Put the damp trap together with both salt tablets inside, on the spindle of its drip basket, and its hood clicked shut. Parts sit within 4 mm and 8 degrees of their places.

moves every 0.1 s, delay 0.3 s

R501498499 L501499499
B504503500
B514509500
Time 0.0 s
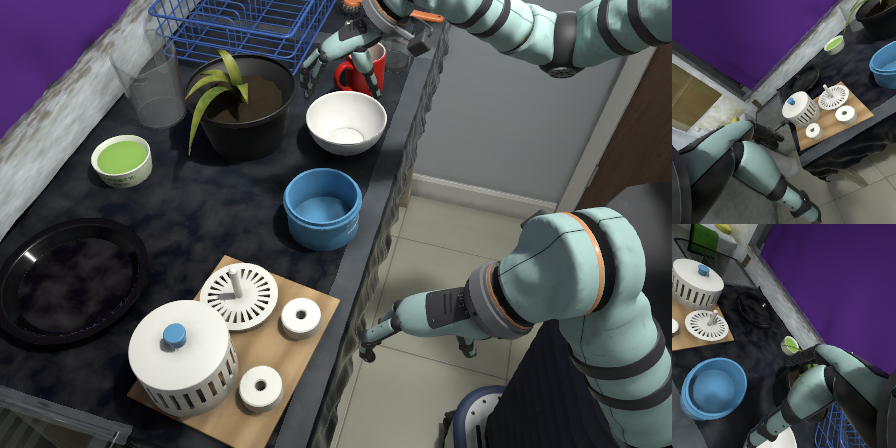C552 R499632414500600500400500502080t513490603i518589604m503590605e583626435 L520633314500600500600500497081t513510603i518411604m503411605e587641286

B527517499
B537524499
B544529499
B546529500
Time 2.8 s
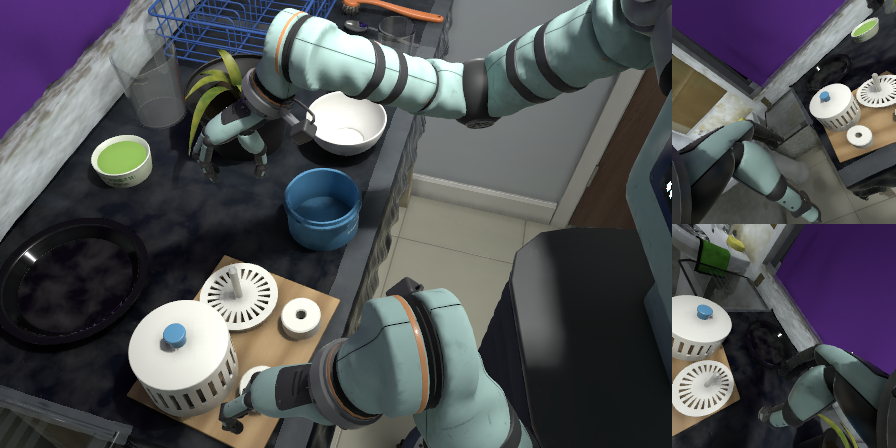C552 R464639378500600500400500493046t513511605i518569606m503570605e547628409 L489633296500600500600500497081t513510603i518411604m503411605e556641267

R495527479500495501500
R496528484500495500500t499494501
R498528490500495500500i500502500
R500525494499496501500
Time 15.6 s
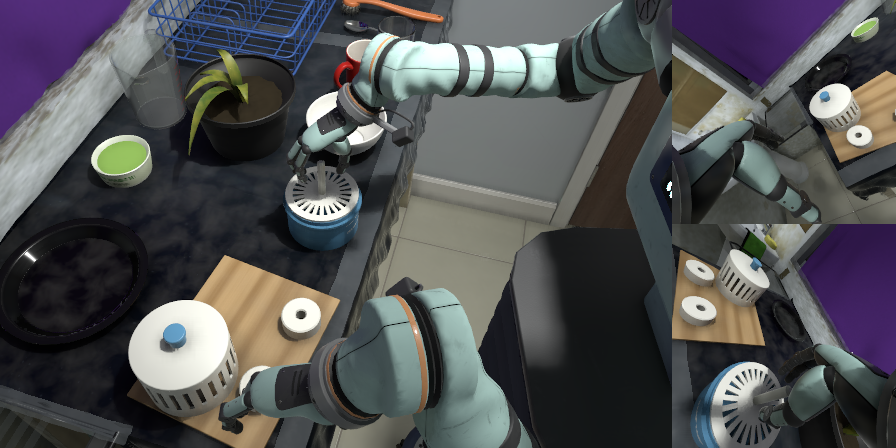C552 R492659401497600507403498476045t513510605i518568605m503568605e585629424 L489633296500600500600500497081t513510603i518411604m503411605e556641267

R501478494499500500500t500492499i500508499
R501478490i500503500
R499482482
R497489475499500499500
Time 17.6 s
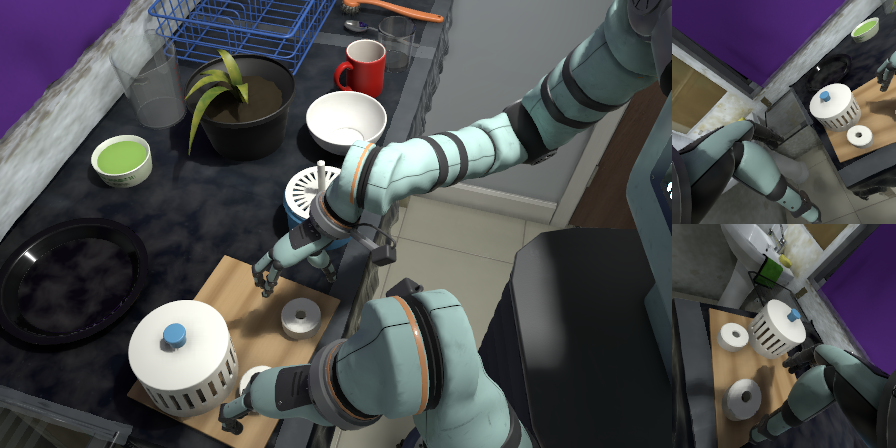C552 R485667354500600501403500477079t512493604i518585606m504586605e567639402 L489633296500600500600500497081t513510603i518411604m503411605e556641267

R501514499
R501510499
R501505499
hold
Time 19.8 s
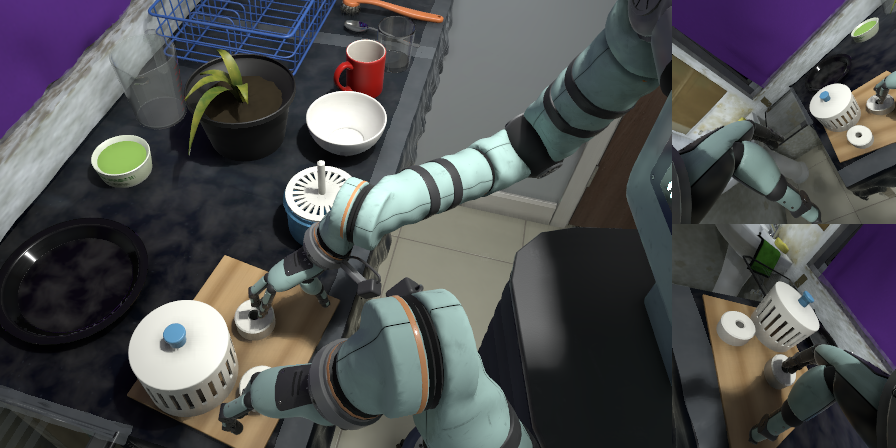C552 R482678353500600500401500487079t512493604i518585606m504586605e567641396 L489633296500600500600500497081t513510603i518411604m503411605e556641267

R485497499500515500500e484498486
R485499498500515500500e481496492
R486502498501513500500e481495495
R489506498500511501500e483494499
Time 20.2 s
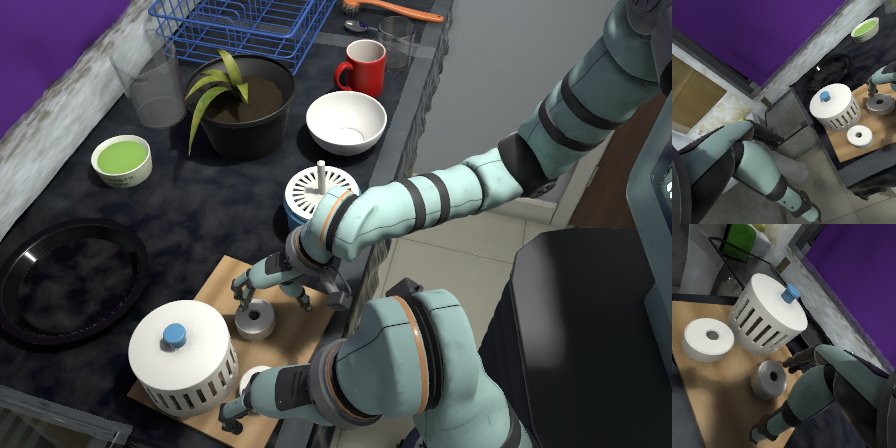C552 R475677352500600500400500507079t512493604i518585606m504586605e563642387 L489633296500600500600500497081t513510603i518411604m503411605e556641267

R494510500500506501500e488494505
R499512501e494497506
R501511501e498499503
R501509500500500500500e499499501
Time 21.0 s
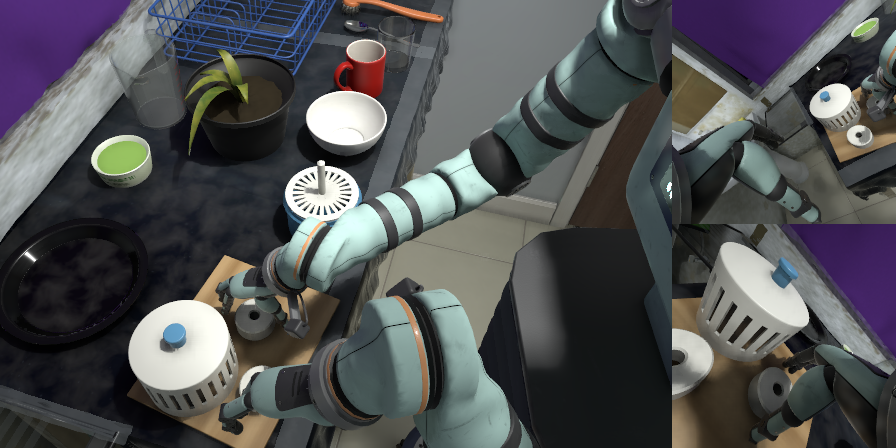C552 R469684352500600500404500528079t512493604i518585606m504586605e554639386 L489633296500600500600500497081t513510603i518411604m503411605e556641267

hold
hold
Rt500506501i500497500m500496500
hold
Rt500505500i500497500m500496500
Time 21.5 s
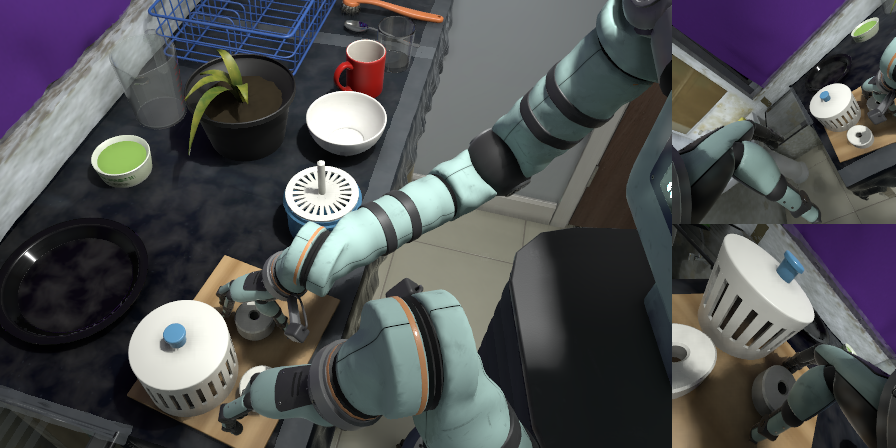C552 R469686352500600500404500528079t512493604i518585606m504586605e554639386 L489633296500600500600500497081t513510603i518411604m503411605e556641267

Rt500503500i500497500m500495500
Rt500503500i500497500
Rt500503500i500497500m500495500
Rt500503500i500497500m500495500
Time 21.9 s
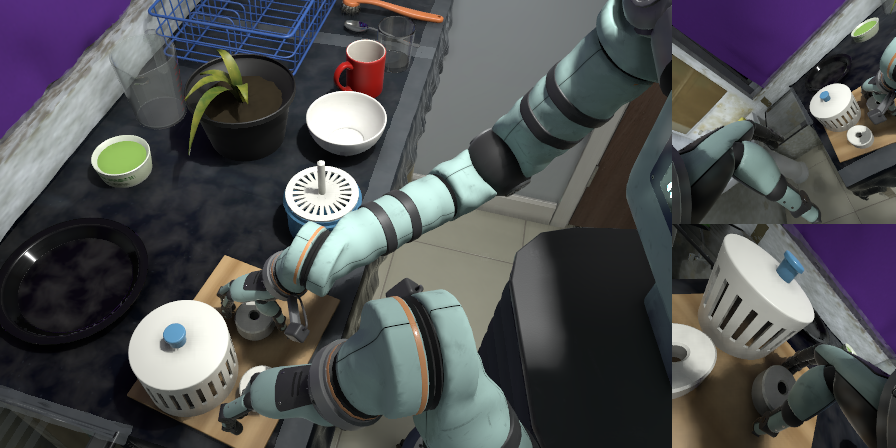C552 R469686352500600500404500528070t513499605i518582606m504582605e554639386 L489633296500600500600500497081t513510603i518411604m503411605e556641267

Rt500503500i500497500m500495500
Rt500503500i500497500m500495500
Rt500503500i500497500m500495500
Rt500503500i500497500m500498500
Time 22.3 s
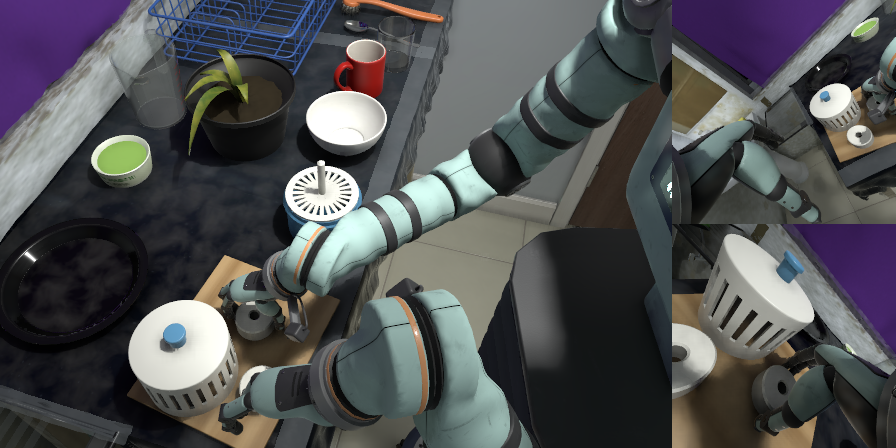C552 R469686352500600500404500528061t513503605i518577606m504576605e554639386 L489633296500600500600500497081t513510603i518411604m503411605e556641267

Rt500503500i500497500m500501500
Rt500503500i500497500
Rt500498500i500497500
Rt500501500i500500499m500499500
Rt500509500i500495500m500496500
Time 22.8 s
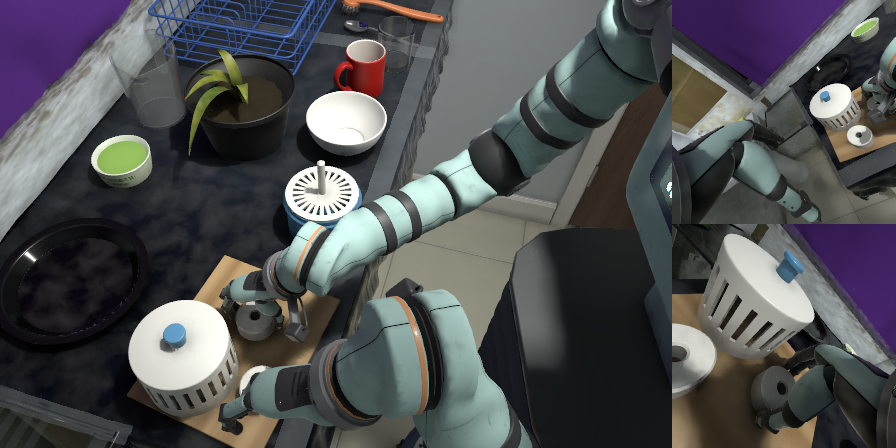C552 R469686352500600500404500528055t513505605i518574606m504572606e554639386 L489633296500600500600500497081t513510603i518411604m503411605e556641267

Rt501518499i499491500m500493499
Rt501519498i499489500m500493499
Rt501519498i499487499m500492499
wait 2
R501493500
R502488500
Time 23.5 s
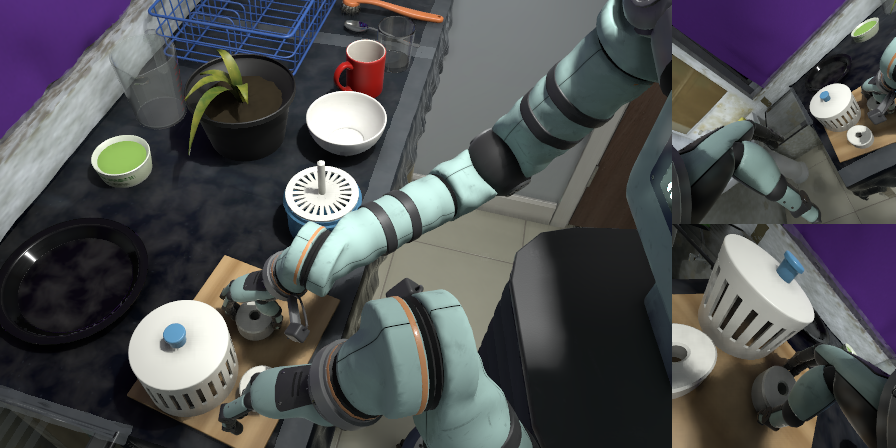C552 R469686352500600500404500528050t513508605i518571606m504571605e554639386 L489633296500600500600500497081t513510603i518411604m503411605e556641267

R502484501
R502481501
R502479501
R501477502
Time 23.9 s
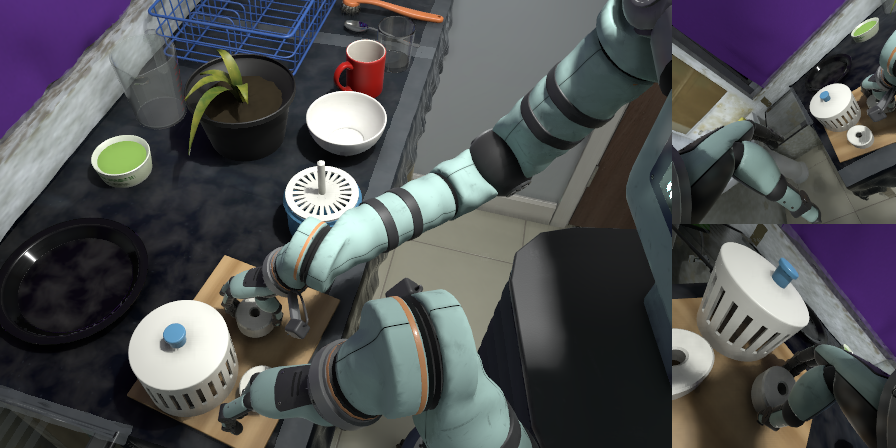C552 R469683352500600500404500528050t513508605i518571606m504571606e554639386 L489633296500600500600500497081t513510603i518411604m503411605e556641267

R502473503
R503470504e498499502
R504469505e495497506
R503468507e493496509
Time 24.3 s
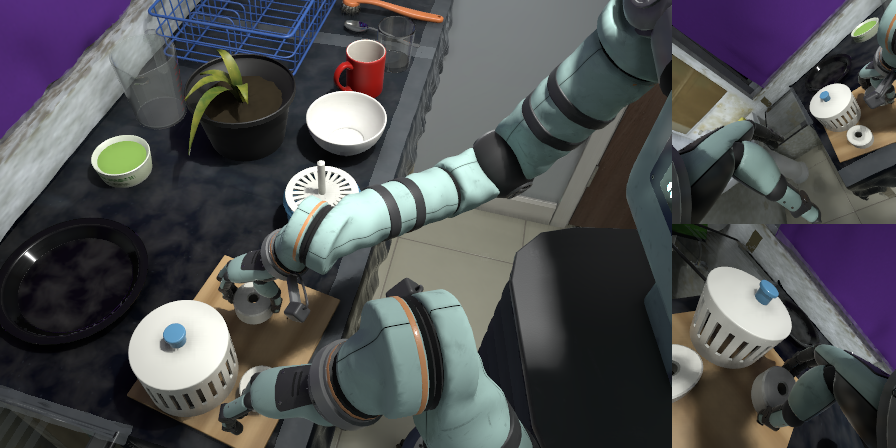C552 R469674353500600500404500528050t513508605i518571606m504571606e555639386 L489633296500600500600500497081t513510603i518411604m503411605e556641267

R504467509e494497506
R505467511e496498501
R507468514t500519498e499499500
R510470518
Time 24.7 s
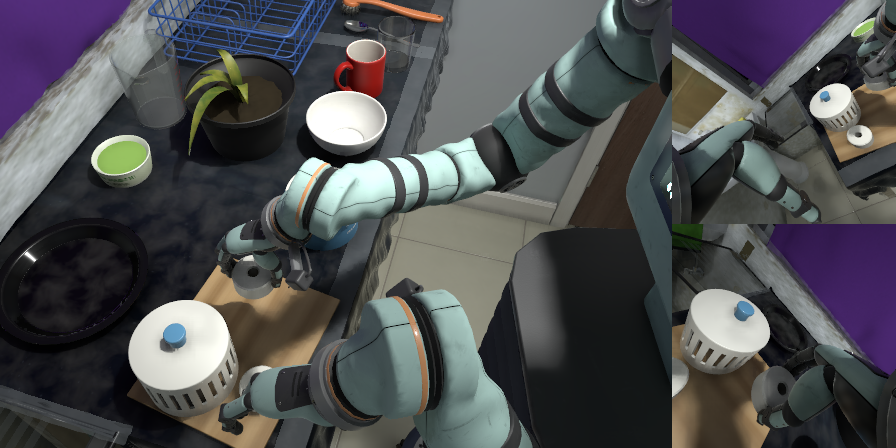C552 R470661356500600500404500528050t513508605i518571606m504571606e553639388 L489633296500600500600500497081t513510603i518411604m503411605e556641267

R512474523
R513479528
R516486531
R518491531
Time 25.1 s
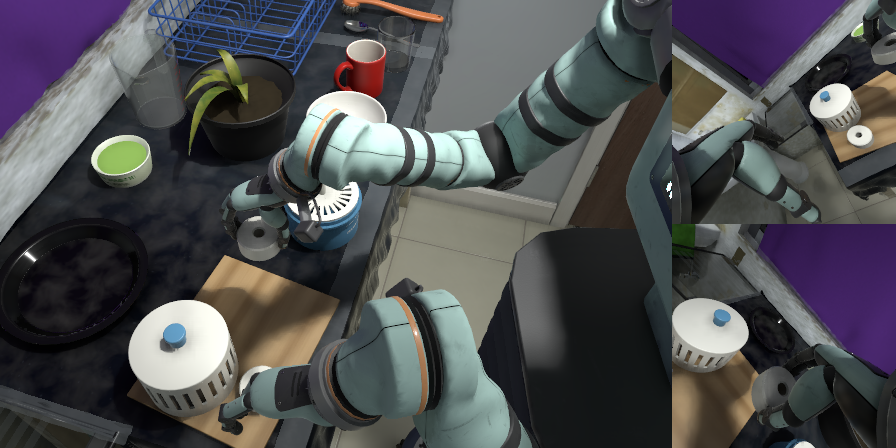C552 R474648363500600500404500528050t512508605i518571606m504571606e553638389 L489633296500600500600500497081t513510603i518411604m503411605e556641267

R517494531e516500520
R516496531
R515497530
R514498528
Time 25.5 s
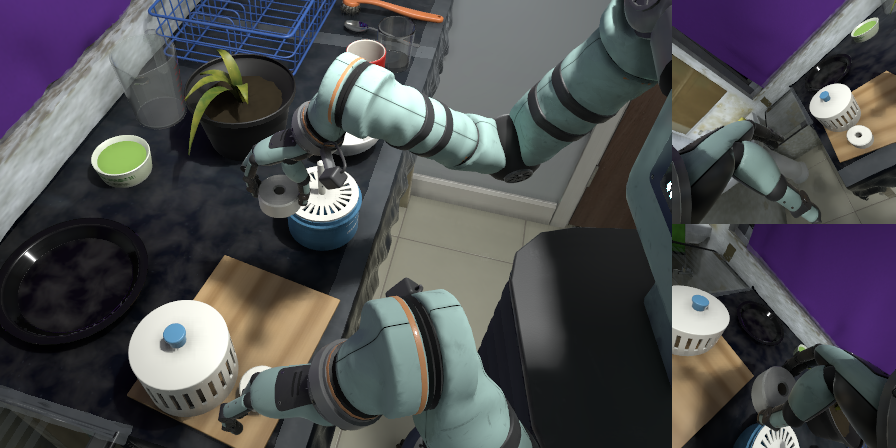C552 R480643376500600500404500528050t512508605i518571606m504571606e559639393 L489633296500600500600500497081t513510603i518411604m503411605e556641267

R514499526
R514500524
R513503522
R511505520
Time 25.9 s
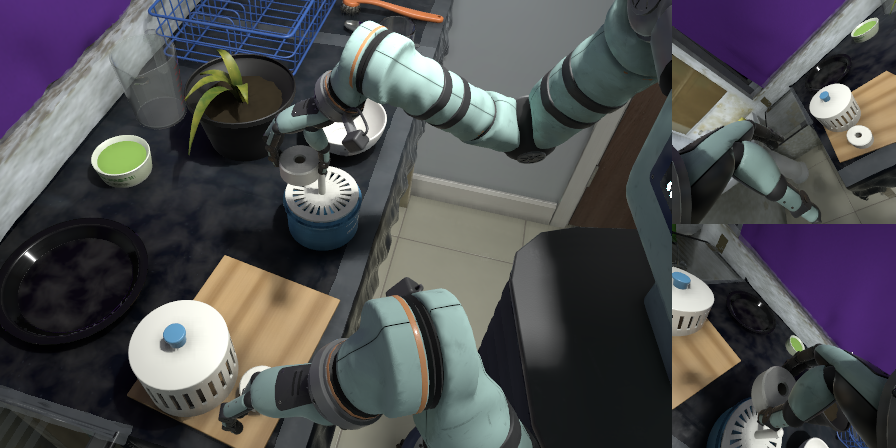C552 R486642390500600500404500528050t512508605i518571606m504571606e566639402 L489633296500600500600500497081t513510603i518411604m503411605e556641267

R509508516
R507510512
R505510507
R503508503
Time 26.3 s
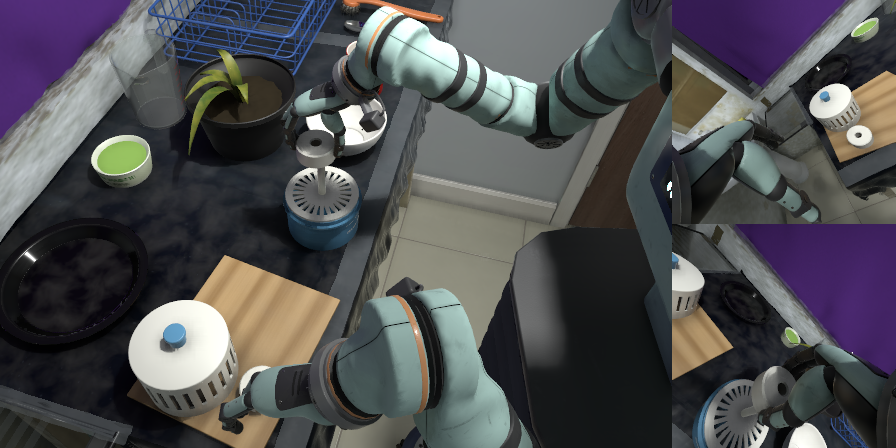C552 R491645400500600500404500528050t512508605i518571606m504571606e574638409 L489633296500600500600500497081t513510603i518411604m503411605e556641267

R502504500
R501500499
hold
hold
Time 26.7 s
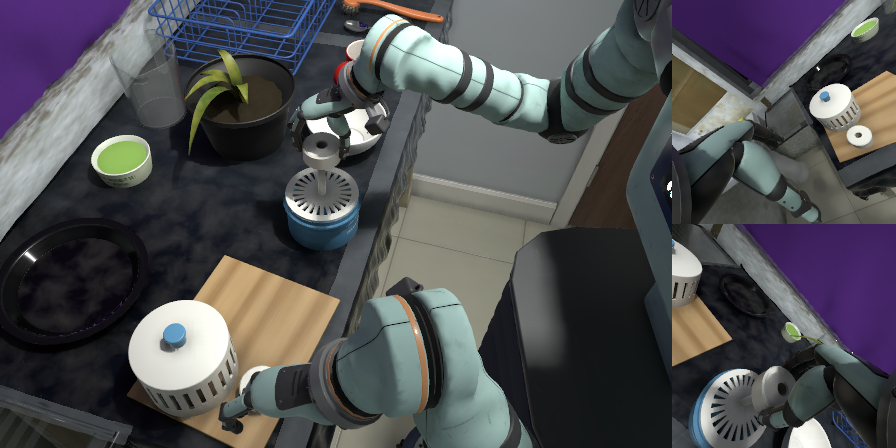C552 R492649403500600500404500528050t512508605i518571606m504571606e580637411 L489633296500600500600500497081t513510603i518411604m503411605e556641267

R500499497
R499499496
R499500497
R500502498
R501502499
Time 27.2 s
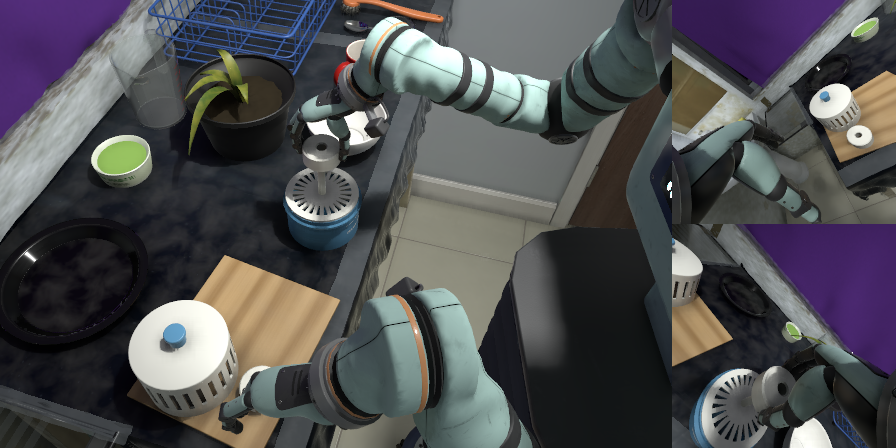C552 R492650402500600500404500528050t512508605i518571606m504571606e580637410 L489633296500600500600500497081t513510603i518411604m503411605e556641267

R501502499
R501503499
R501503499
R501504499
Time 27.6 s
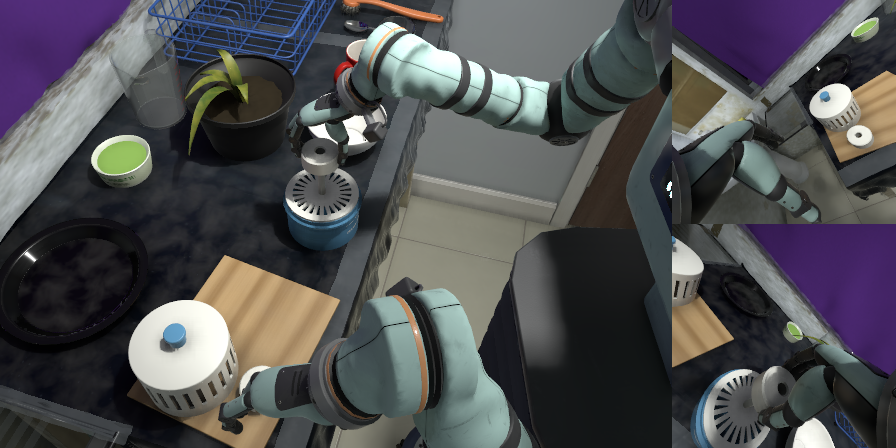C552 R491651402500600500404500528050t512508605i518571606m504571606e580637410 L489633296500600500600500497081t513510603i518411604m503411605e556641267

R501504499
hold
R501499499
hold
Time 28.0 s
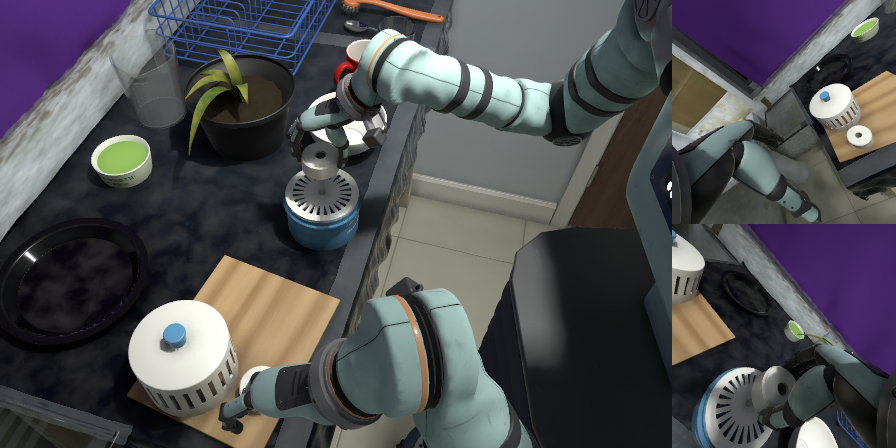C552 R491654402500600500404500528050t512508605i518571606m504571606e581637410 L489633296500600500600500497081t513510603i518411604m503411605e556641267

hold
R501501499
R502505499
R502508499
R501510499
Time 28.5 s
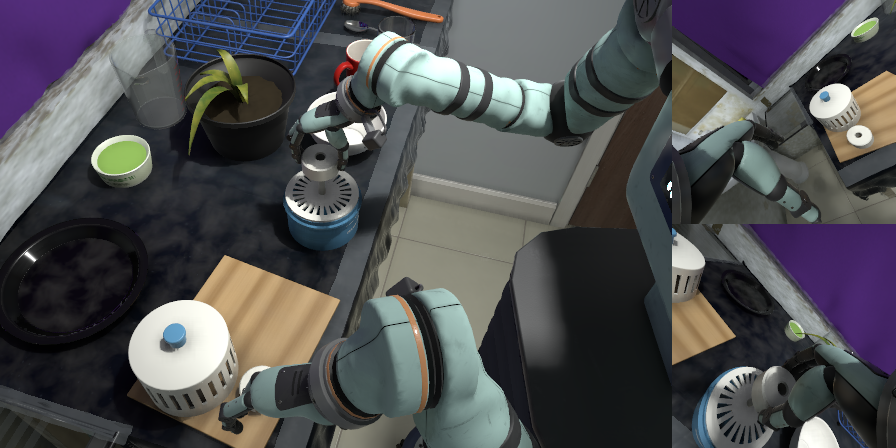C552 R491654402500600500404500528050t512508605i518571606m504571606e581637410 L489633296500600500600500497081t513510603i518411604m503411605e556641267

R500512498
R501513498
R501512499
R501511500
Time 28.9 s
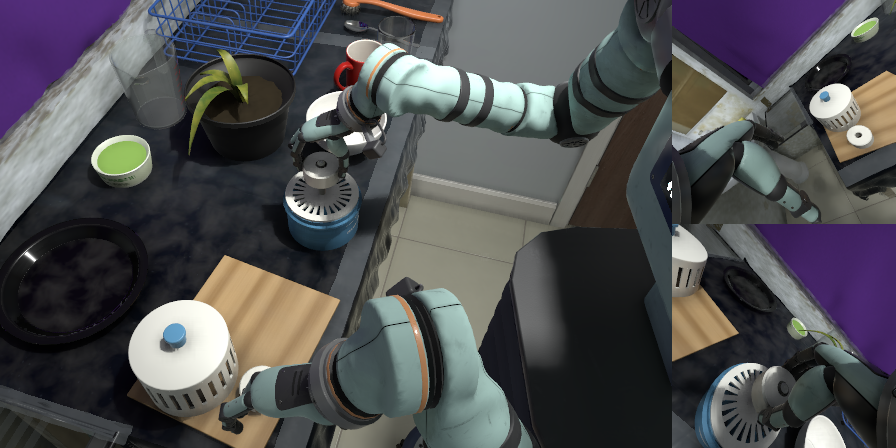C552 R492659402500600500404500528050t512508605i518571606m504571606e583638410 L489633296500600500600500497081t513510603i518411604m503411605e556641267

R501510499
R501508499
R501505499
R501504499
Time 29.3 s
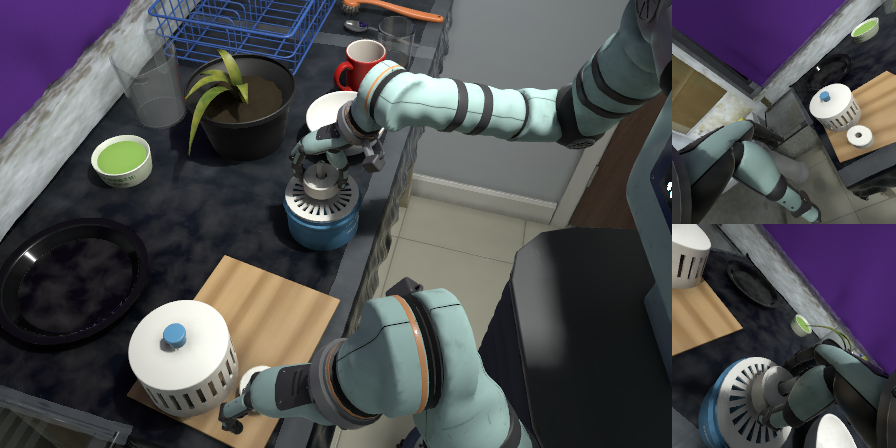C552 R492665402500600500404500528050t512508605i518571606m504571606e585638409 L489633296500600500600500497081t513510603i518411604m503411605e556641267

hold
hold
Rt500514498i500491499m500494499
Rt500505500i500497500m500498500
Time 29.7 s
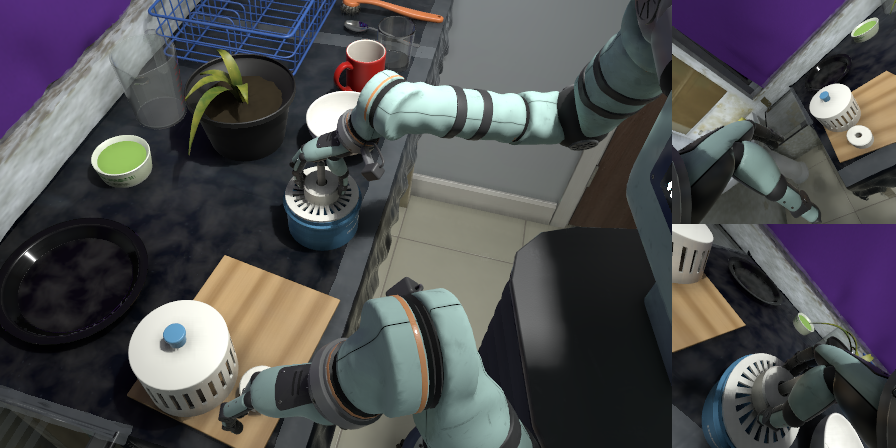C552 R492668402500600500404500528050t512508605i518571606m504571606e586638409 L489633296500600500600500497081t513510603i518411604m503411605e556641267

Rt500499500i500501500m500501500
Rt500499500i500502500m500502500
Rt500499500i500502500m500502500
Rt500498500i500502500m500502500
Rt500494500i500505500m500506500
Rt500489500i500510500m500511500
Ri500509500
hold
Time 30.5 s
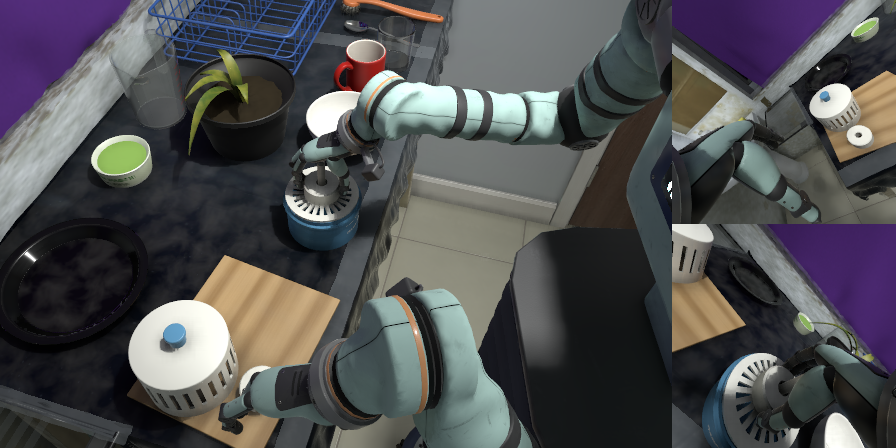C552 R492669402500600500404500528057t512505605i518574605m503574606e586638409 L489633296500600500600500497081t513510603i518411604m503411605e556641267

hold
hold
R501493499t501500500
R501488499
R501484498500498500500
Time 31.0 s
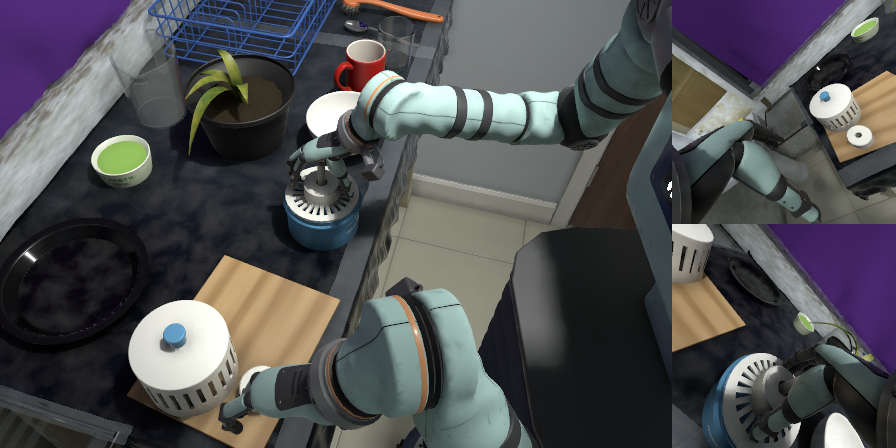C552 R492669402500600500404500528077t512494605i518584605m503584606e586638409 L489633296500600500600500497081t513510603i518411604m503411605e556641267

R501481498500497500500
R501479499500495500500e496494511
R501476499500493500500
R501474500500492500500
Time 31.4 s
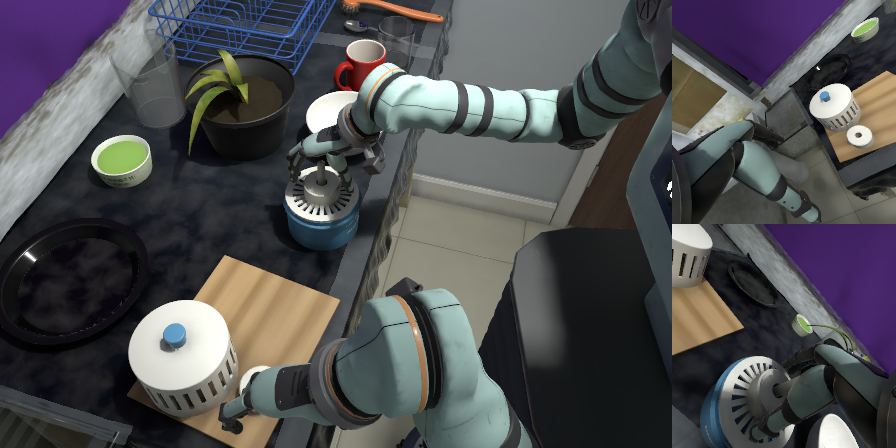C552 R492665402500600500404500527077t513494605i518584605m503584606e585638409 L489633296500600500600500497081t513510603i518411604m503411605e556641267

R501473499500491500500
R500472494500490500500
R498474487500490500500
R497482478500489500500
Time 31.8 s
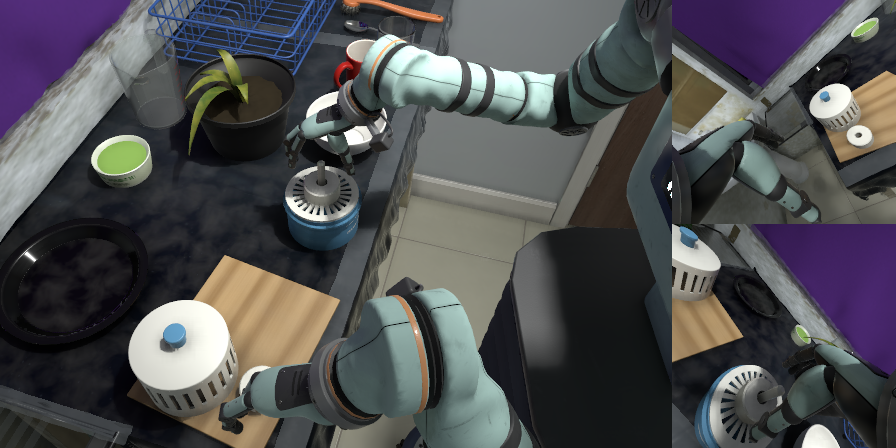C552 R492655401500600500402500518077t513494605i518584605m503584606e583635414 L489633296500600500600500497081t513510603i518411604m503411605e556641267

R496490470500488500500
R493495465500488500500
R491499463499488500500
R489501462499488500500
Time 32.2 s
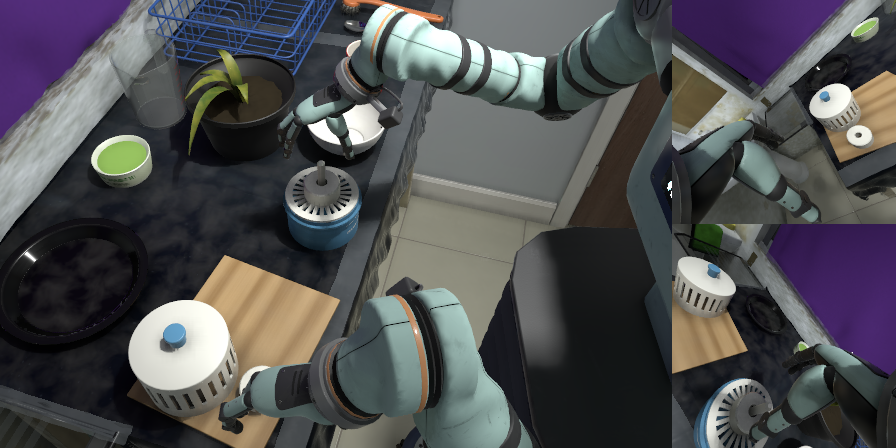C552 R491645396500600500400500502077t513494605i518584605m503584606e578632418 L489633296500600500600500497081t513510603i518411604m503411605e556641267

R488502461500487500500
R489501459500486500500e477504484
R491500458499486500500
R491501459499487500500
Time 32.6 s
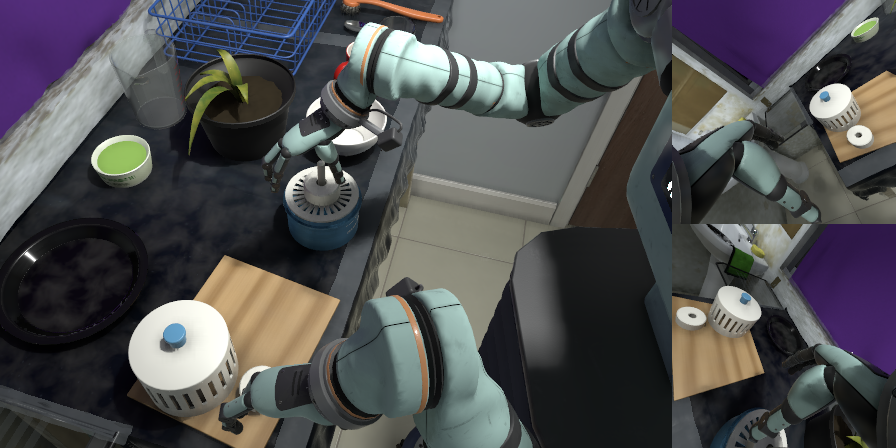C552 R487645380500600500401500484077t513494605i518584605m503584606e569633415 L489633296500600500600500497081t513510603i518411604m503411605e556641267

R491501461500487501500
R491502460500487501500
R491503459499486500500
R491504460499486500500
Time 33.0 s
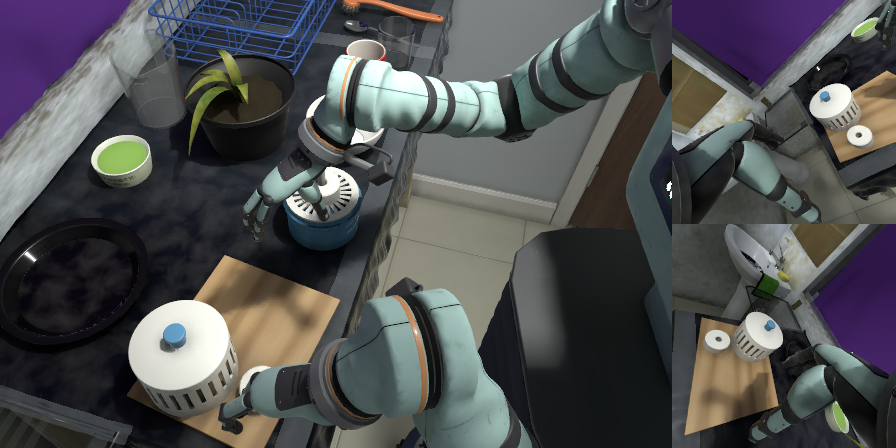C552 R483646362500600500407500464077t513494605i518584605m503584606e559634407 L489633296500600500600500497081t513510603i518411604m503411605e556641267

R492504462499487500500
R491505464499488500500
R490507465500488501500e484498479
R491511468500488501500e487499480
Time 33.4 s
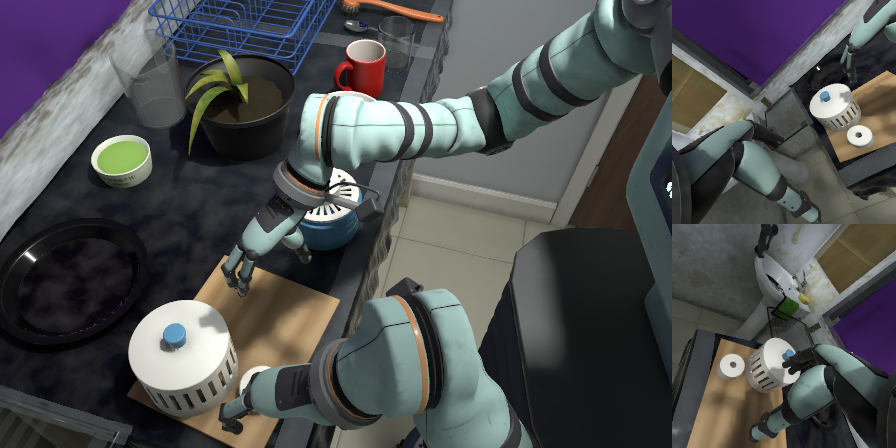C552 R479648347500600500415500447077t513494605i518584605m503584606e550634400 L489633296500600500600500497081t513510603i518411604m503411605e556641267

R493515472499488500500
R496522483499489500500
R498527493499490501500
R500528498500493501500
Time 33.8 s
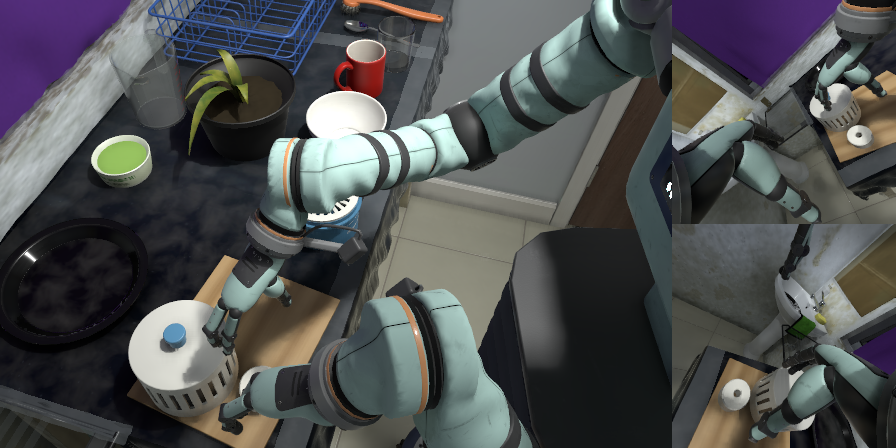C552 R474653329500600500428500431077t513494605i518584605m503584606e543632391 L489633296500600500600500497081t513510603i518411604m503411605e556641267

R501526501500496500500
R501524501
R500521501
R501518501500500501500
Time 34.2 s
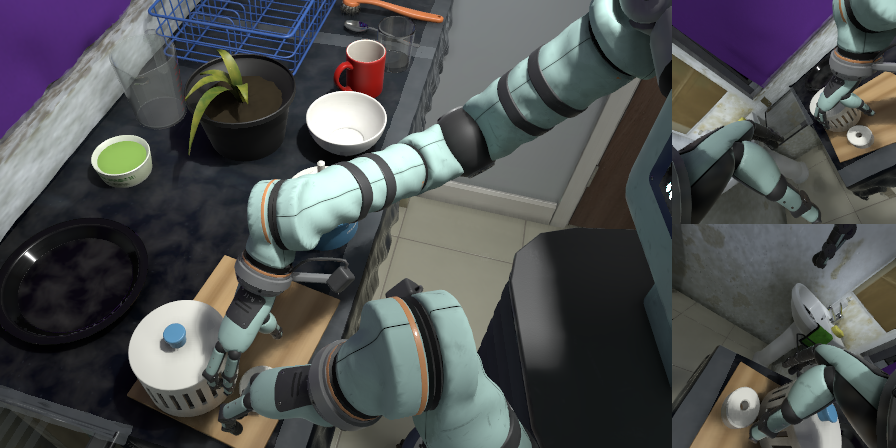C552 R473664324500600500439500421077t513494605i518584605m503584606e542633389 L489633296500600500600500497081t513510603i518411604m503411605e556641267

R502517501
R502514500
R501509500
R501504500
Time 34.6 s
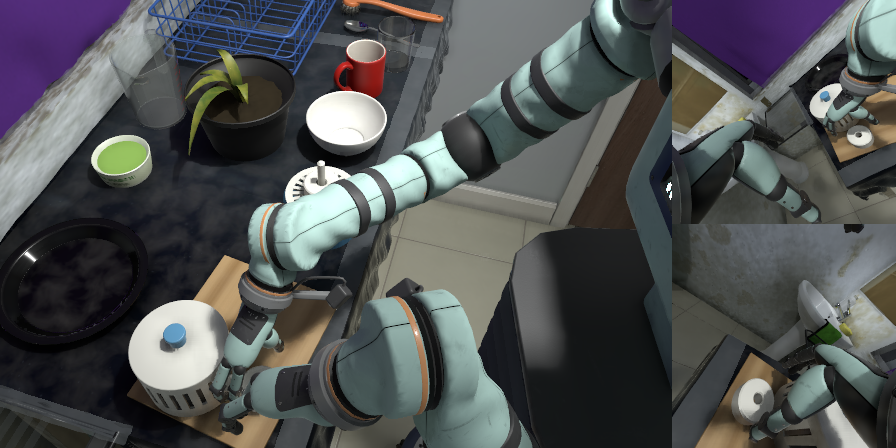C552 R473674325500600500441500420077t513494605i518584605m503584606e544634388 L489633296500600500600500497081t513510603i518411604m503411605e556641267

hold
hold
hold
R501502499
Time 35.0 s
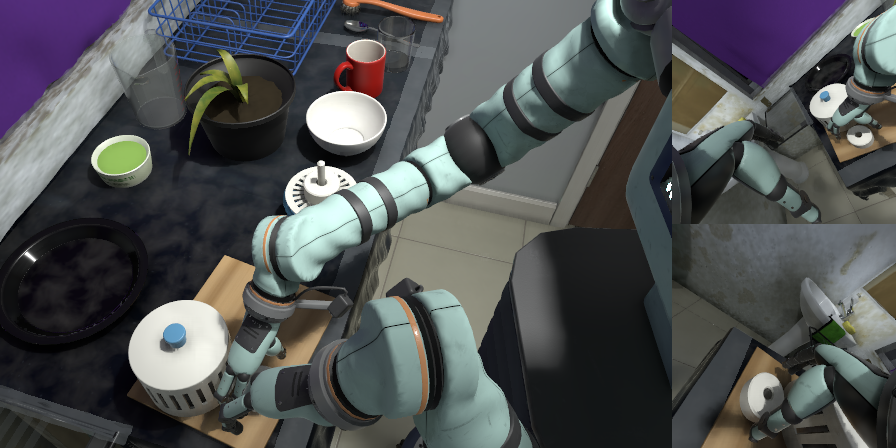C552 R473679325500600500440500420077t513494605i518584605m503584606e545635387 L489633296500600500600500497081t513510603i518411604m503411605e556641267

R502505500
R503508500
R503510500
R503509500
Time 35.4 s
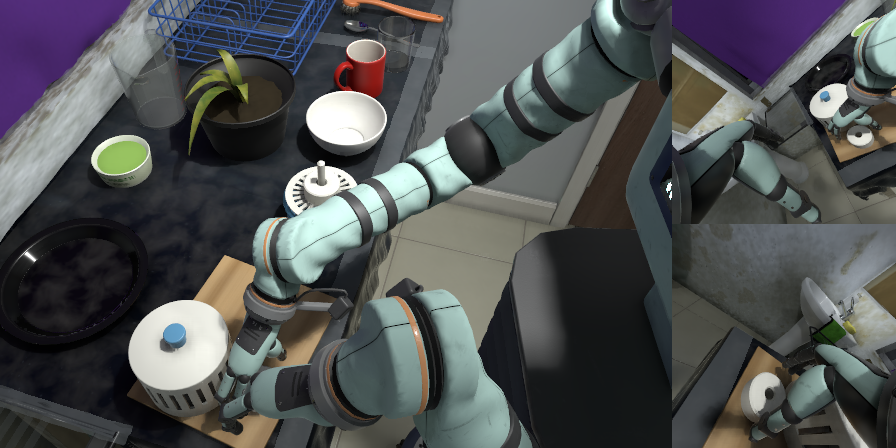C552 R473680325500600500440500420077t513494605i518584605m503584606e545635387 L489633296500600500600500497081t513510603i518411604m503411605e556641267

R502506500
R501503500
hold
hold
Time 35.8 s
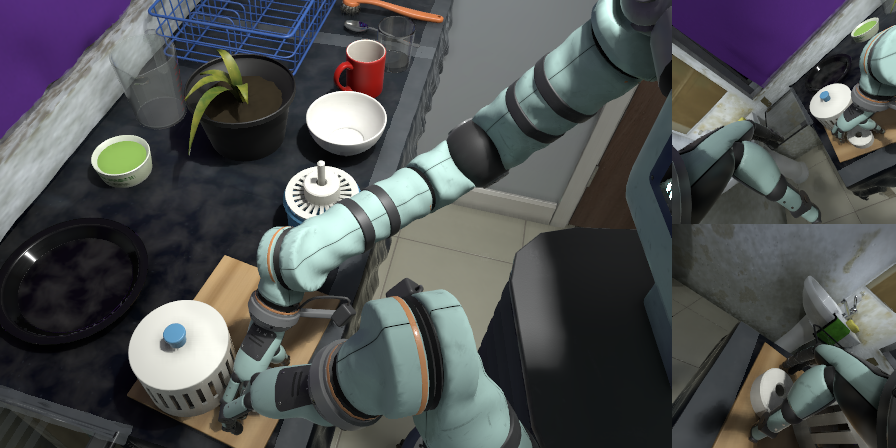C552 R474685325500600500441500420077t513494605i518584605m503584606e546635387 L489633296500600500600500497081t513510603i518411604m503411605e556641267

Rt500502500i500497500m500498500
Rt500504500i500495500m500496500
Rt500504500m500496500
Rt500504500i500496500m500496500
Rt500504500i500496500m500495500
Rt500504500i500496500
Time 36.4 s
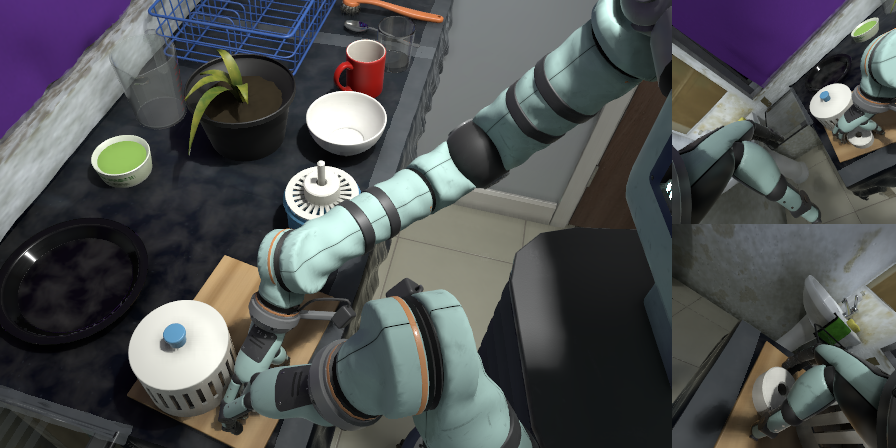C552 R474685325500600500440500420074t513496605i518582606m503583606e546635387 L489633296500600500600500497081t513510603i518411604m503411605e556641267

Rt500503500i500496500m500495500
Rt500503500i500496500m500495500
Rt500503500i500496500m500495500
Rt500503500i500496500m500495500
